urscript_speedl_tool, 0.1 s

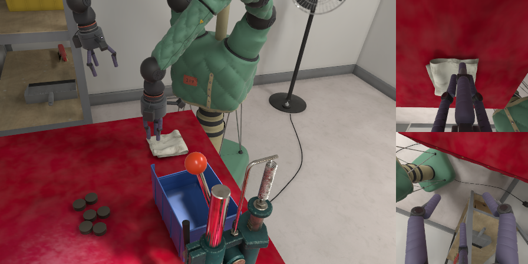R -319 551 1094, 21 98 2, -33 9 -94, 87. L -106 679 871, 0 100 0, -77 0 64, 24. Camera 1442, 4 60 80, 100 -7 0

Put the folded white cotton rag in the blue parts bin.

speedl(in_tool([0.000, 0.000, 0.000, 0.00, 0.00, 0.00]), a=5) # right
rq_move(37) # right
speedl(in_tool([0.060, -0.108, 0.039, 0.00, 0.00, 0.00]), a=5) # left
rq_move(215) # left
